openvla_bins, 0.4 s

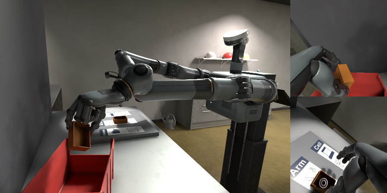R -141 27 972, -3 97 22, -34 -22 92, 80, tips 17 -1 124, 28 95 125, 6 95 125, -17 95 121. L -173 84 493, -43 90 1, 63 29 72, 29, tips 17 -13 124, 26 -73 125, 6 -45 64, -14 -42 57. Camera 1439, 3 -97 -22

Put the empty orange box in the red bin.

128 128 128 128 128 128 213 128 128 128 128 128 128 128 128 128 128 128 128 127 183 143 133 131 118 36 128 128 128 128 128 128 128 128 128 128 128 128
